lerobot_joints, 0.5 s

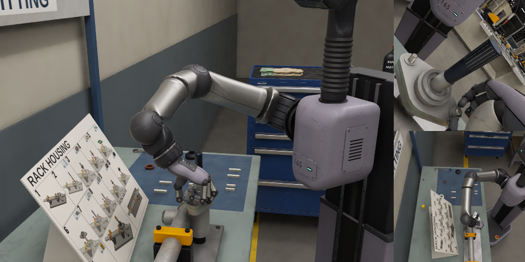R joints 115 19 65 77 -26 -85 -100, 442 30 136, 0 1 -100, -82 57 0, 11, tips 14 23 91, 14 56 91, 5 37 62, -8 34 55. Torso joints 734. Base. Camera 782 759 572, -41 -86 -31, -90 43 -1
{"j1.pos": 114.6, "j2.pos": 18.6, "j3.pos": 64.8, "j4.pos": 76.8, "j5.pos": -26.1, "j6.pos": -84.7, "j7.pos": -99.8, "grip.pos": 14, "thumb_x.pos": 14.3, "thumb_y.pos": 22.8, "thumb_z.pos": 90.7, "index_x.pos": 14.4, "index_y.pos": 55.9, "index_z.pos": 91.5, "middle_x.pos": 5.0, "middle_y.pos": 36.7, "middle_z.pos": 62.3, "ring_x.pos": -8.4, "ring_y.pos": 33.7, "ring_z.pos": 55.2, "t1.pos": 734.5, "forward.pos": 0.0, "left.pos": 0.0, "turn_left.pos": 0.0}

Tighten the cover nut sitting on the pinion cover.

{"j1.pos": 112.1, "j2.pos": 11.1, "j3.pos": 66.4, "j4.pos": 68.4, "j5.pos": -29.7, "j6.pos": -98.9, "j7.pos": -116.6, "grip.pos": 14, "thumb_x.pos": 14.2, "thumb_y.pos": 22.7, "thumb_z.pos": 90.7, "index_x.pos": 15.0, "index_y.pos": 56.0, "index_z.pos": 92.2, "middle_x.pos": 4.7, "middle_y.pos": 36.9, "middle_z.pos": 61.8, "ring_x.pos": -8.3, "ring_y.pos": 33.7, "ring_z.pos": 55.0, "t1.pos": 734.5, "forward.pos": 0.0, "left.pos": 0.1, "turn_left.pos": 0.0}
